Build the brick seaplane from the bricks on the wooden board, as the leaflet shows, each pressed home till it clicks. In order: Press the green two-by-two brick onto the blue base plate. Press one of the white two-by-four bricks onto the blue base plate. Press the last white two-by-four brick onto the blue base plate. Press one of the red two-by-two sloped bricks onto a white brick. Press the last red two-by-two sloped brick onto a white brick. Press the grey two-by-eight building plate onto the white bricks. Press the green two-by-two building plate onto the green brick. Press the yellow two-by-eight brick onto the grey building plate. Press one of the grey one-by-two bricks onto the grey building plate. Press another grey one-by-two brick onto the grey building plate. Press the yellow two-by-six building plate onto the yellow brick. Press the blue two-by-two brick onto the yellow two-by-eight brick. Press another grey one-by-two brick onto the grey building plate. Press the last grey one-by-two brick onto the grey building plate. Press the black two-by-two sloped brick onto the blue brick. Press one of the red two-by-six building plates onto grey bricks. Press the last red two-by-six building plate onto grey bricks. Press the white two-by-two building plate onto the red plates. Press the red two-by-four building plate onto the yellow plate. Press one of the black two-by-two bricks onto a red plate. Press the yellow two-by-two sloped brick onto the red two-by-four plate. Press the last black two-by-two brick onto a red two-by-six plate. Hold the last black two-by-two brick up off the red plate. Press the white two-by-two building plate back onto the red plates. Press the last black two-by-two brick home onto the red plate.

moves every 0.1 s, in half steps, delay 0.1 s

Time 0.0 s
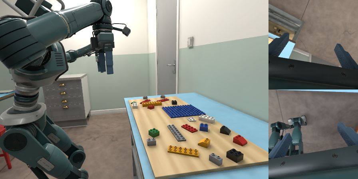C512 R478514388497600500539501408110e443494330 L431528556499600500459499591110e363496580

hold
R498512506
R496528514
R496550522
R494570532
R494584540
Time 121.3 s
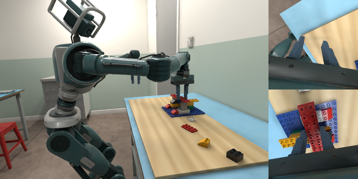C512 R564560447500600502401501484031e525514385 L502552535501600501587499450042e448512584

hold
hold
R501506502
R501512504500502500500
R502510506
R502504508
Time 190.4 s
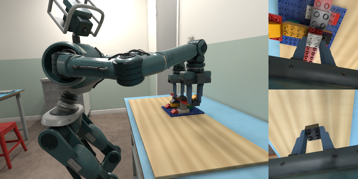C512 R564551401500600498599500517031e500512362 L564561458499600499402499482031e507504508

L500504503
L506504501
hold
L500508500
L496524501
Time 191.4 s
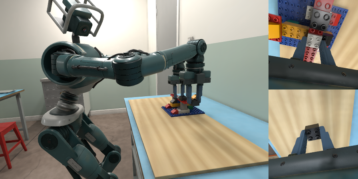C512 R563550401500600498599500517031e500512362 L565562459501600499402501482031e507505509

L497514500
L497498500501500504515
L497496500500500503512
hold
hold
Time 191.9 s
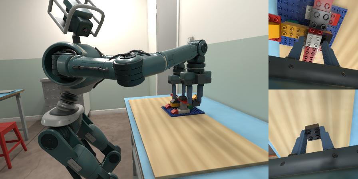C512 R564551401500600498599501517031e500513362 L564562459500600499402499482043e507505509

L500496503
L501484512500496500500
L502470528500490500500
L503468559500480500500
R499500506 L504474585500474500500
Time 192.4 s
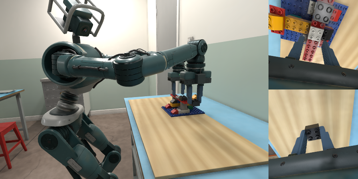C512 R564551401500600498599501517031e500512362 L565557463500600499403499477043e507503512

R498494526 L504480600500470500500
R500488552 L505482604500468500500
R500488580 L506486606501466502500
R499492603 L508490609501466502500e483488566
R501496616 L508492609500466500500
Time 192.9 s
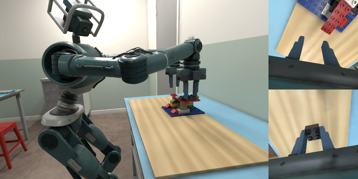C512 R563548415500600498599501517031e503512368 L566552492500600499414499448043e505499535

R503500623 L507490607500466500500
R500504629 L504494600500470500500
R499508630 L505498587500474500500
R497512632 L504504565500478500500
R497516627 L502508545501484502500
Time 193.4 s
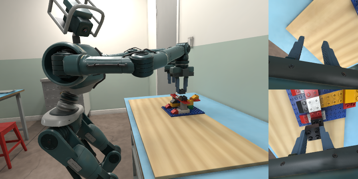C512 R563549450499600498599501517031e510510393 L568550519501600498433499426043e499498550

R496522603 L500506524
R497526573 L500502507500498500500
R498526543
R499522520
R499512506
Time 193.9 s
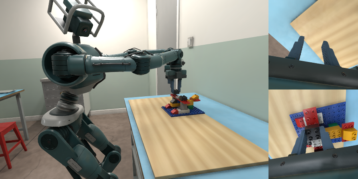C512 R563555471500600498599501517031e509510417 L568551523500600498437499422043e498499553

R498504501
hold
hold
R502506499
R502512499500502500500
R502510496
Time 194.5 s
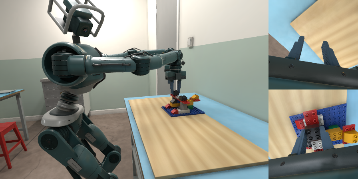C512 R562557472500600498599501517031e509511417 L568551523500600499437499422043e498499553

R504504495
R501504494
R499504498
R501502502
R503502505
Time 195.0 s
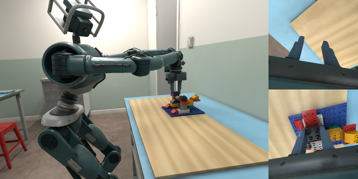C512 R563558471500600498599500516031e509512416 L568551523500600499437499422043e498499553

R502502503
R500504500
R499514498
R499524498
R499524498
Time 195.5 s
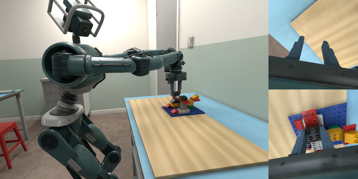C512 R563558471500600498599500516031e509512417 L568551523500600499437499422043e498499553

hold
hold
R499508498
R500498497500500503514
R500496497500500503512
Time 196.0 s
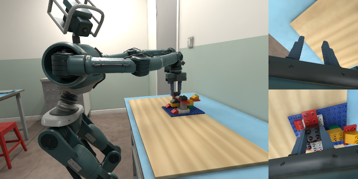C512 R563559471500600498599500516031e509512417 L568551523500600499437499422043e498499553

R500496500500500500500
hold
R500496500
R499480491 L500500500
R498464480
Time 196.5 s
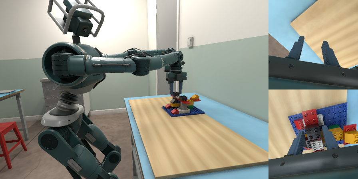C512 R563558471500600498599501516043e509512417 L568551523500600499437499422043e498499553

R498468448
R496480415
R492486391
R488486382
R490490382
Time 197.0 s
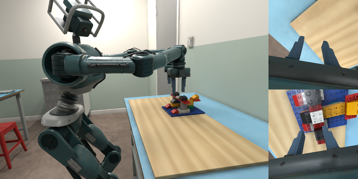C512 R561551450500600498599500516043e511511398 L568551523500600499437499422043e498498553

R494494380
R494498384
R492498384
R491498394
R494500404
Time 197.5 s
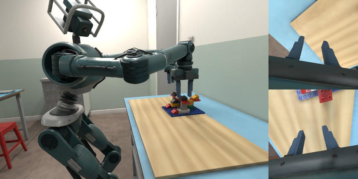C512 R559549418500600498599500516043e504512371 L568551523500600499437499422043e498499553

R498504428
R500506451
R502504474
hold
R500500500
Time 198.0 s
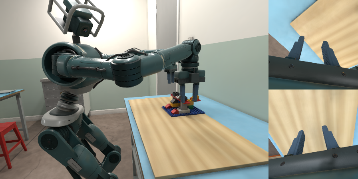C512 R559550403500600498599501516043e498513360 L568551523500600499437499422043e498499553

hold
hold
hold
hold
hold
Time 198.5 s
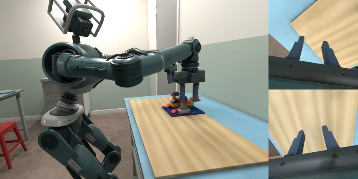C512 R559550403500600498599501516043e498513360 L568551523500600499437499422043e498498553

hold
hold
hold
hold
hold
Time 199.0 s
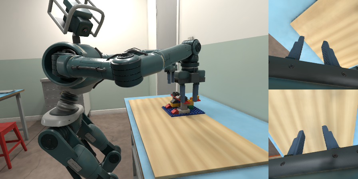C512 R559550404500600498599501516043e498513360 L568551523500600499437499422043e498498553

done
